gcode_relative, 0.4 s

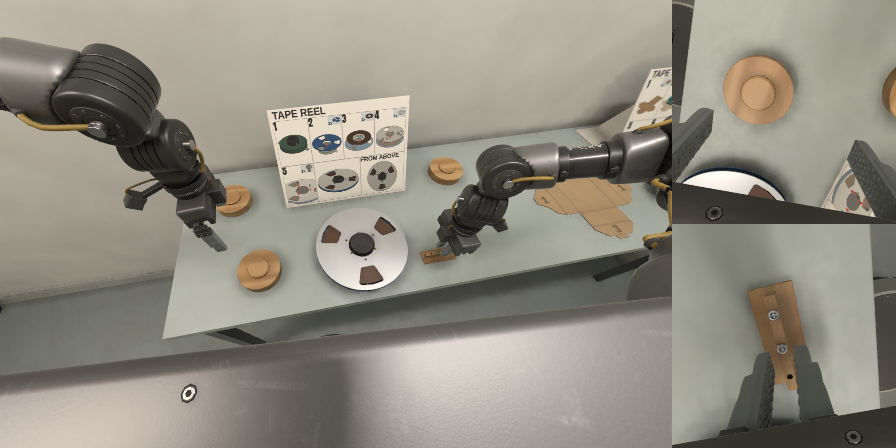R 383 -341 52, 0 0 -100, -100 -8 0, 18. L 422 216 221, 0 0 -100, 99 16 0, 110. Base. Head -6 58. Camera 119 -8 660, 53 -6 -85, -11 -99 0

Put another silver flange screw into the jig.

T1 G91 G1 X0.3 Y-0.1 Z-11.2 A0.0 B0.0 C0.0 S13.4
